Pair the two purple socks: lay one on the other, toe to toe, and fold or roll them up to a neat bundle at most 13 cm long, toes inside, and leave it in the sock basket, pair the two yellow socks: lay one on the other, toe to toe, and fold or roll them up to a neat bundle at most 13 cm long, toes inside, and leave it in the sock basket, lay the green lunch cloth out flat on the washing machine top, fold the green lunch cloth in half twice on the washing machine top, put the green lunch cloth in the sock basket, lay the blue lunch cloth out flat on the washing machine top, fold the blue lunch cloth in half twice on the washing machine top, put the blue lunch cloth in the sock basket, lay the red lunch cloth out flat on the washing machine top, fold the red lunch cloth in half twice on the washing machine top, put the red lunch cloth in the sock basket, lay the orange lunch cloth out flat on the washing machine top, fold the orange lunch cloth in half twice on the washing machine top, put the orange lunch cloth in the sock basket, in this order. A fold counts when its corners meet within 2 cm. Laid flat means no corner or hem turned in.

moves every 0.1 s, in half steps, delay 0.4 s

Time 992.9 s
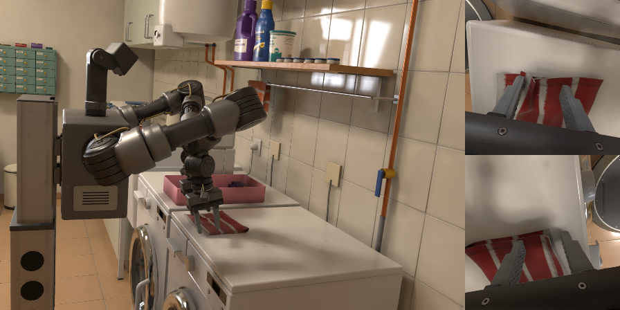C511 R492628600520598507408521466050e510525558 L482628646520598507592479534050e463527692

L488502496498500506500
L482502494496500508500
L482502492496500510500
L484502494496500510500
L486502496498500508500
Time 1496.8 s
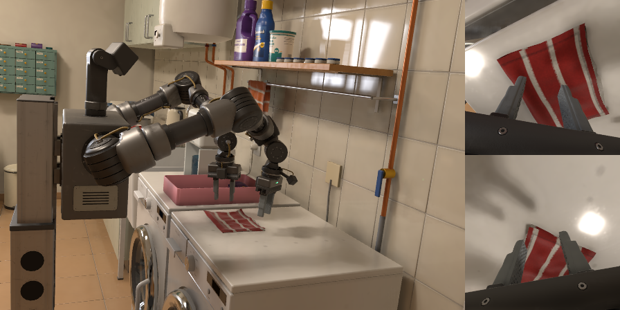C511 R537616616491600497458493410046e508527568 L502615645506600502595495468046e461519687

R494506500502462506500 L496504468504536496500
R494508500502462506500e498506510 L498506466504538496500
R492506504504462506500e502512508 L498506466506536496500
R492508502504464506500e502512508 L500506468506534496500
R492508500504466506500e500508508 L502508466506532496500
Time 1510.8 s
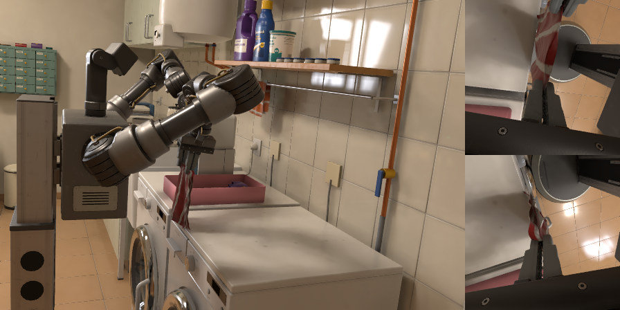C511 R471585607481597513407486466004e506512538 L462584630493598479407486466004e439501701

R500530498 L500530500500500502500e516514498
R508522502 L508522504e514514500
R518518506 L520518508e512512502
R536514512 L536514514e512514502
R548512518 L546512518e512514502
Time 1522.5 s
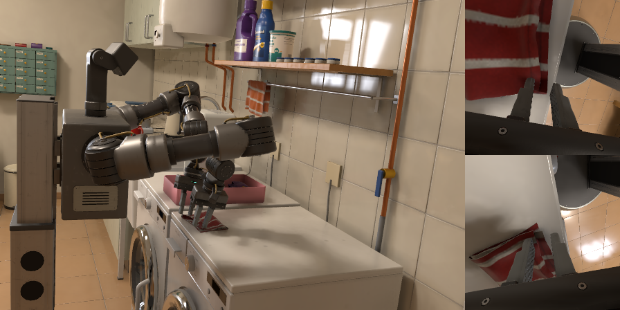C511 R484627607476596512408481466024e519541543 L470627633488597477408481466024e459529701

hold
R500496500 L500498500
R500492500 L500494500
R500486500 L500488500
R500484500 L500484500
R500482500 L500482500
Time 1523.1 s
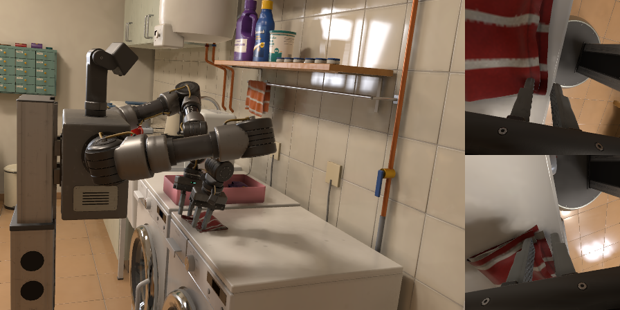C511 R483628607476596512408481466024e519542543 L469628633488597477408481466024e459529701

R502480500 L500482502
R504480504 L504482502
R508480506500500498500 L510480504502500498500
R512478510 L516478506
R518476514500500498500 L522476508502500498500e490476496
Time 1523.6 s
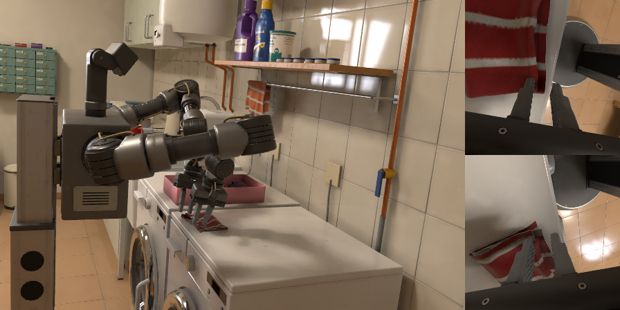C511 R483625607476596512408481466024e518539543 L469624633488597477408481466024e458526701

R522478516502500496500 L526476508500500496500
R522478518e492476506 L526478508502500496500
R522480516502500496500 L526480508502500496500
R520482516500500496500 L524482508502500496500
R514486512500500496500 L518486506
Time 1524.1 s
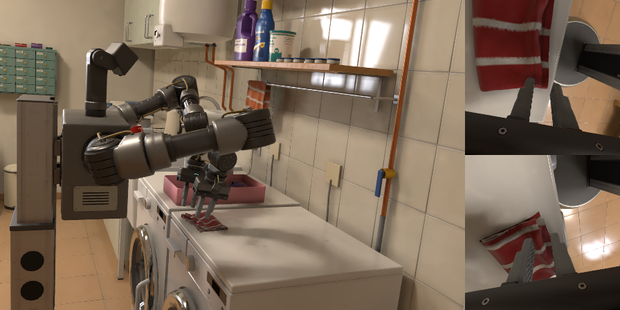C511 R486619609477597512408482466024e517535543 L473619635490597478408482466024e456521701

R510490508 L514490504500500498500
R506496504 L506496502
hold
R500500500
hold
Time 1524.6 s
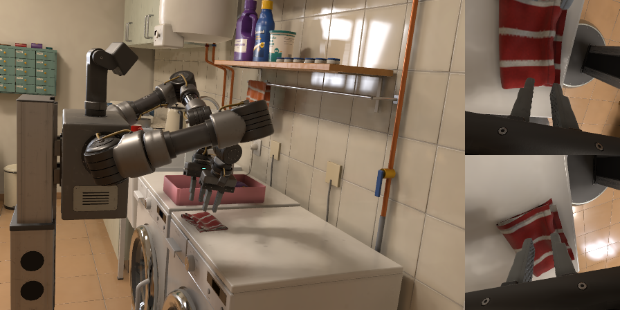C511 R491615613480597513407486466024e515531545 L479615637493597479407486466024e454519700

hold
R500500496502500500503 L500500498500500500503
R500500494504500500505 L502502494500500498504
R500502488506500498500 L504506488500498496500
R500502482508500498503 L504508482500498496500
R500502476512502498500 L506508478498498494500
R502502474514502500503 L506510474498496494504
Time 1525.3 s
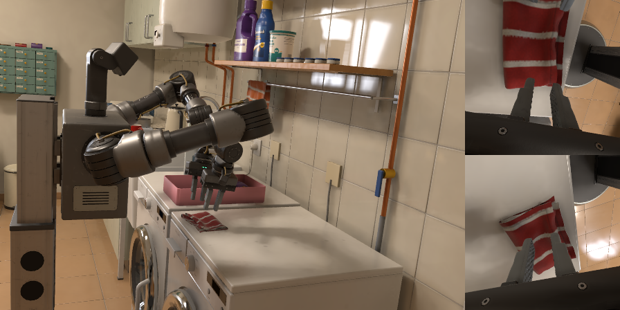C511 R492614613480597513407486466024e516531544 L479614637493597479407486466025e454519700

R502504470514500498500 L508512472498496492500
R502504470514500498500 L508512470498496492500
R500502470514500498500 L508512472498496492500
R500502470516502498505 L508512472498496494504
R502502470514502498500 L508512472498496494500
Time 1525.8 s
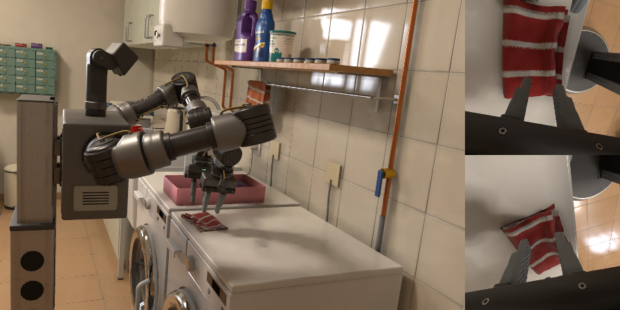C511 R492615608482596522407490466035e517534532 L481617631498597478407490464032e457521697

R502504472514500500500 L508510472498496492500
R502502476512500500500 L506510476
R500502480510500498505 L504508482498498494504e506498482
R498500484506500498500 L504506488e504498486
R500502490504500500500 L502502492e504500490
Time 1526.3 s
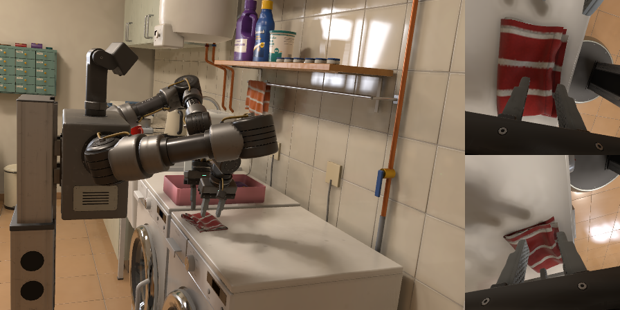C511 R492616600484593535406497466040e517539516 L483620624505597476408495461036e461523692

R500500496 L502502496e504504496
hold
R500500500
hold
hold
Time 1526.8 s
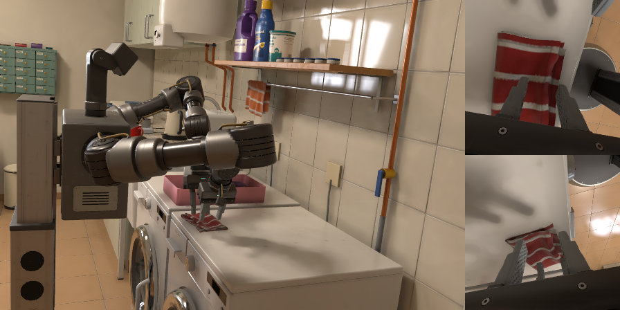C511 R492616596485590541406500466045e516542509 L484621620508597475408498460040e462524689

L500502500502500500500
L500506500
L500510500504500500500
L498516500504500500500
L498518498504500502500
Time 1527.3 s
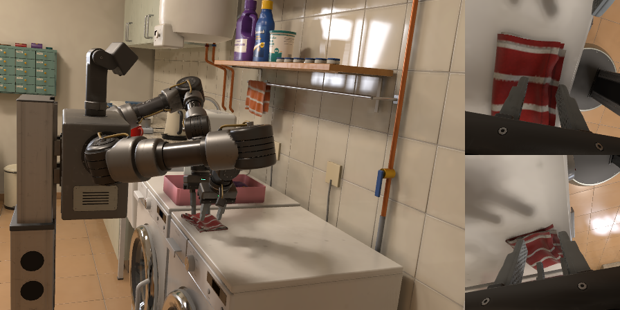C511 R492616596485590541406500465045e516542509 L484622620508597475408498460040e463524689

L498520498504500502500
L498518498504500502500
L498516500504500502497
L500512500
L500510500
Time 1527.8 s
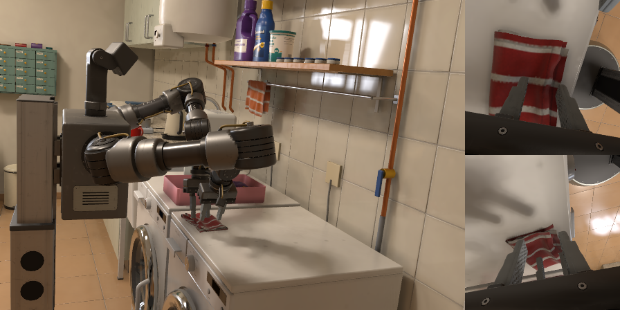C511 R492616596485590541406500466045e516542509 L484625620508597478409498460040e464525687

L500506500
L500506500
hold
L500502500500500500497
hold
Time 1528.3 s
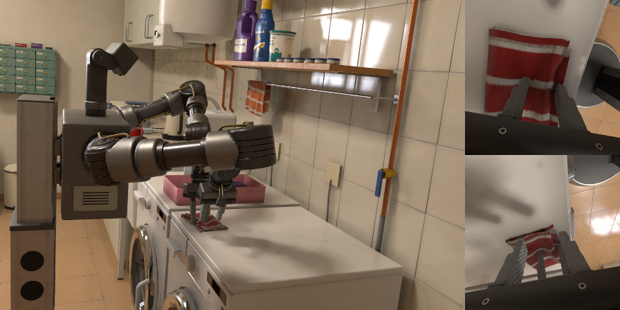C511 R493616596485590541406500465045e516542509 L484629620507598481409498460037e466528685

L500500500500500500496
hold
L500498500500500500494
hold
hold
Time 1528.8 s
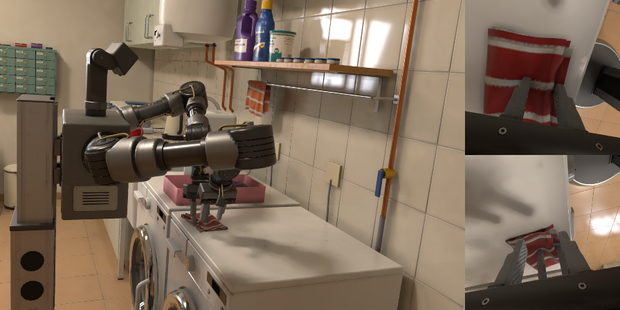C511 R493616596485590541406500465045e516542509 L484629620507598481408498460030e466528684

hold
L500500500500500498496
hold
hold
hold
L498500502500500502495
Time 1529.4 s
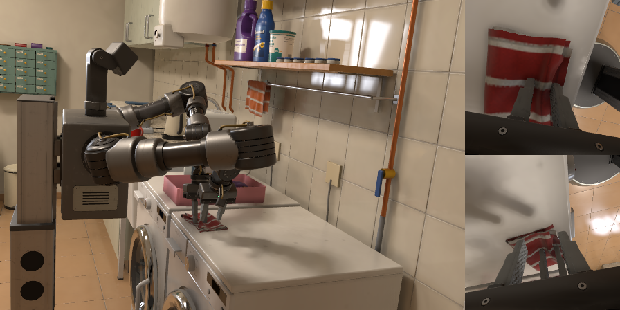C511 R493616596485590541406500465045e516542509 L484629620507598481408498460020e466528684

hold
L500500500
hold
L500500500500500498496
hold
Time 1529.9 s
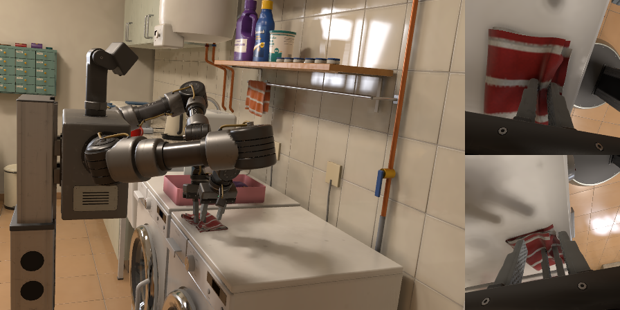C511 R493616596485590541406500465045e516542509 L484629620507598481408498460015e466528685

hold
hold
hold
hold
L500500500500500500497
